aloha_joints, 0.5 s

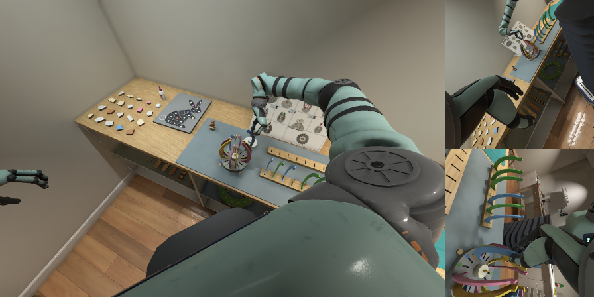R joints 58 61 -73 66 -105 129 -38, 398 -341 204, -2 43 -90, -100 5 5, 2, tips 13 30 105, 18 44 106, 3 45 105. L joints 18 85 -15 104 141 -83 -31, 383 365 335, 0 -2 -100, -34 94 -2, 46, tips 12 -10 104, 18 -69 106, 3 -69 106. Torso joints 450. Base. Head -25 55. Camera 58 -31 712, 52 -24 -82, -42 -91 0
[0.320, 1.488, -0.259, 1.807, 2.458, -1.440, -0.537, 0.57, 0.012, -0.010, 0.104, 0.018, -0.069, 0.106, 0.003, -0.069, 0.106, 1.012, 1.069, -1.279, 1.149, -1.832, 2.256, -0.665, 0.02, 0.013, 0.030, 0.105, 0.018, 0.044, 0.106, 0.003, 0.045, 0.105, 0.450, 0.000, 0.000, 0.000, -0.438, 0.959]

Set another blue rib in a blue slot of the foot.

[0.321, 1.487, -0.259, 1.807, 2.458, -1.440, -0.537, 0.57, 0.013, -0.010, 0.104, 0.018, -0.069, 0.106, 0.003, -0.069, 0.106, 0.979, 1.030, -1.276, 1.108, -1.831, 2.205, -0.659, 0.00, 0.013, 0.032, 0.104, 0.017, 0.042, 0.105, 0.003, 0.045, 0.105, 0.450, 0.000, 0.000, 0.000, -0.437, 0.959]
